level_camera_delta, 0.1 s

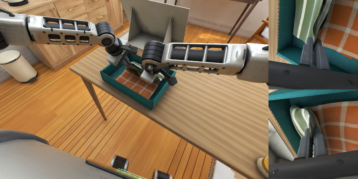R 86 386 372, 16 88 46, -51 47 -72, 4. L -35 386 459, 31 88 35, -52 47 -72, 4. Base. Head 17 53. Camera 461, 0 79 61, 100 0 0

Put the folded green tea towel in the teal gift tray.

R494507491500500500498 L494507492500500500499 B500500500 E499500
